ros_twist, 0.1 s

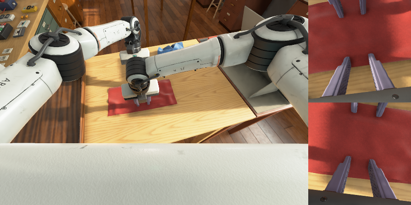R 419 54 16, 19 3 -98, 19 -98 1, 40. L 537 79 17, -34 -6 -94, -19 98 0, 41. Base. Head 0 60. Camera 135 0 505, 50 0 -86, 0 -100 0

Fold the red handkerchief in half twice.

right_twist: {linear: {x: 0.000, y: 0.000, z: 0.000}, angular: {x: 0.00, y: 0.00, z: 0.00}}
right_gripper: {position: 0.037}
left_twist: {linear: {x: 0.000, y: 0.000, z: 0.000}, angular: {x: 0.00, y: 0.00, z: 0.00}}
left_gripper: {position: 0.037}
cmd_vel: {linear: {x: 0.000, y: 0.000}, angular: {z: 0.00}}
head: {pan: 0.00, tilt: 0.00}
